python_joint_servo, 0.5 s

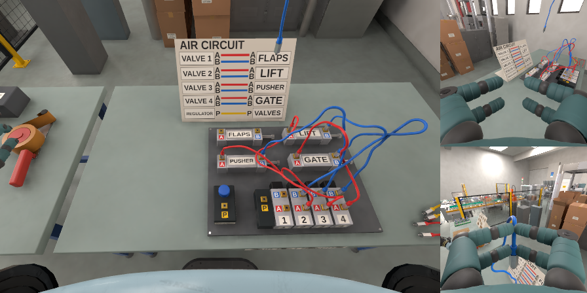R joints 104 42 -33 78 101 -70 85, 517 -171 1619, 60 80 -6, 80 -60 1, 0, tips 19 -7 109, 19 8 109, -19 10 107, -19 -10 108. L joints 2 135 -61 114 51 73 124, 374 401 1164, 67 -71 -21, -73 -68 1, 26, tips 19 21 109, 19 -21 109, -19 -21 109, -19 21 109. Torso joints 791. Base. Head 0 57. Camera 122 1 1478, 54 0 -84, 0 -100 0
right.servo_j([1.808, 0.731, -0.572, 1.370, 1.760, -1.229, 1.479])
right.gripper.move(0.000)
right.move_thumb(0.019, -0.007, 0.109)
right.move_index(0.019, 0.008, 0.109)
right.move_middle(-0.019, 0.010, 0.107)
right.move_ring(-0.019, -0.010, 0.108)
left.servo_j([0.031, 2.355, -1.071, 1.991, 0.890, 1.279, 2.160])
left.gripper.move(0.026)
left.move_thumb(0.019, 0.021, 0.109)
left.move_index(0.019, -0.021, 0.109)
left.move_middle(-0.019, -0.021, 0.109)
left.move_ring(-0.019, 0.021, 0.109)
torso.move(0.791)
base.move(0.000, 0.000, 0.000)
head.move(0.000, 0.997)

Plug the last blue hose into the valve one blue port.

right.servo_j([1.806, 0.730, -0.572, 1.367, 1.761, -1.228, 1.476])
right.move_thumb(0.019, 0.002, 0.101)
right.move_index(0.019, -0.006, 0.098)
right.move_middle(-0.019, -0.002, 0.099)
right.move_ring(-0.019, 0.002, 0.099)
left.servo_j([0.031, 2.354, -1.069, 1.991, 0.890, 1.277, 2.161])
left.gripper.move(0.027)
left.move_thumb(0.019, 0.022, 0.109)
left.move_index(0.019, -0.022, 0.109)
left.move_ring(-0.019, 0.022, 0.109)
base.move(-0.008, 0.020, 0.000)
head.move(-0.002, 0.996)
